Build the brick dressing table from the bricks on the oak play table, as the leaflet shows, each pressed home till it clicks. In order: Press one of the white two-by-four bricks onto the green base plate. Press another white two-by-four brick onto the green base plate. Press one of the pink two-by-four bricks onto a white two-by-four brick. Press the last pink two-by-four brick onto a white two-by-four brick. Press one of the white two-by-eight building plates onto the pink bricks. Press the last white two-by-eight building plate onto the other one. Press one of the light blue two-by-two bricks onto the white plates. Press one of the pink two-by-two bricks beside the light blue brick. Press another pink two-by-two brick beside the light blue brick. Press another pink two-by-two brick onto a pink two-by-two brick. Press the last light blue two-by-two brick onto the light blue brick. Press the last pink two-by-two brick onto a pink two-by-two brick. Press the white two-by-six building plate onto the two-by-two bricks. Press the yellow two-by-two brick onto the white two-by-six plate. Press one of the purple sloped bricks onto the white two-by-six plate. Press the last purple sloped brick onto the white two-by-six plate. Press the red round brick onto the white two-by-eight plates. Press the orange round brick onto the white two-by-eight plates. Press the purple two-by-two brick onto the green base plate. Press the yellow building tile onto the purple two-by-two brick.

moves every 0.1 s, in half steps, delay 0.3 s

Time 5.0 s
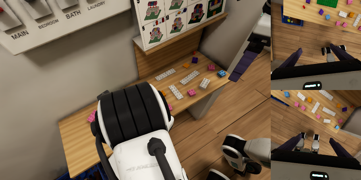C555 R572592328500600500564500577128e627546374 L492600263500600500563500577128e518533192

hold
R526502511e532490509 L520490482
R569506527e578490523 L550476451
R601508536e603508531 L560472444
R612510539e612524531 L546480459
R596510536 L523490479
R570506525 L508498491
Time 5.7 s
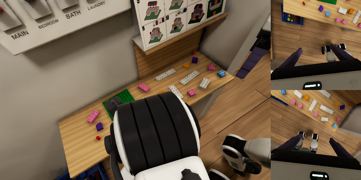C555 R585593333499600500564500577128e642546379 L501596255499600501563500577128e521535182

R539504513
R514502504
R502500501501500498500
hold
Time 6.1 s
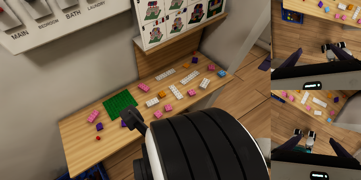C555 R601595339499600500564501577128e659550382 L504595252499600501563500577128e522536179

hold
B502500496
B506500485
B512500469
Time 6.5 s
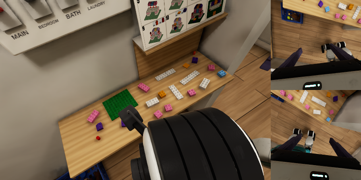C555 R601595339500600500564500577128e658550382 L504595252500600500563500577128e522536179

L499500504 B518499455
R501500502 B523499444
B525499437
R502500501 L501500502 B527498432
